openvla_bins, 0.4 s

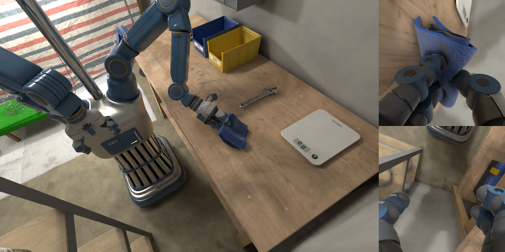R -295 41 596, 15 59 80, 69 -63 34, 79, tips 0 -51 116, 15 51 117, -15 50 118. L 133 -9 710, 80 59 -3, 24 -36 -90, 0, tips 0 17 118, 19 -5 118, -13 -7 119. Camera 642, -14 -59 -80

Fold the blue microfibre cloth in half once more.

128 128 128 128 128 128 178 128 128 128 128 128 128 128 128 128 138 117 98 167 106 154 0 128 128 128 128 128 128 128 128 128
